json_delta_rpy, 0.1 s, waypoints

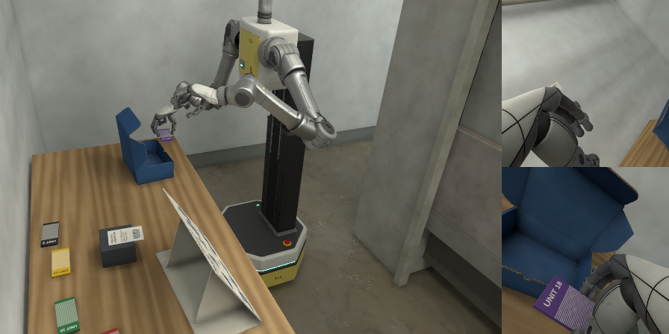R 505 -98 118, 0 0 -100, 99 -14 1, 50, tips 13 15 134, 25 82 135, 6 82 135, -11 47 60. L 543 398 441, 53 -37 -77, -63 44 -64, 34, tips 15 -26 134, 25 -76 136, 6 -76 135, -11 -76 131. Base. Camera 916 1728 1009, -38 -78 -50, -91 41 5

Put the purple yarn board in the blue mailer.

{"right": {"position": {"x": 22.6, "y": 21.7, "z": 2.0}, "rotation": {"roll": 0.1, "pitch": 0.1, "yaw": 3.9}, "grip": 0.35, "thumb": {"thumb_x": -0.5, "thumb_y": 14.0, "thumb_z": -2.0}, "index": {"index_x": -0.6, "index_y": -6.9, "index_z": -0.9}, "middle": {"middle_x": 0.2, "middle_y": -6.2, "middle_z": -1.5}, "ring": {"ring_x": 0.0, "ring_y": 0.1, "ring_z": 0.0}}, "left": {"position": {"x": -0.2, "y": 0.6, "z": -0.5}, "rotation": {"roll": -0.4, "pitch": 0.1, "yaw": -0.3}, "thumb": {"thumb_x": 0.5, "thumb_y": -0.7, "thumb_z": 0.2}, "index": {"index_x": 0.0, "index_y": -0.4, "index_z": 0.0}}, "base": {"forward": 0.0, "left": -0.5, "turn_left": 0.0}}
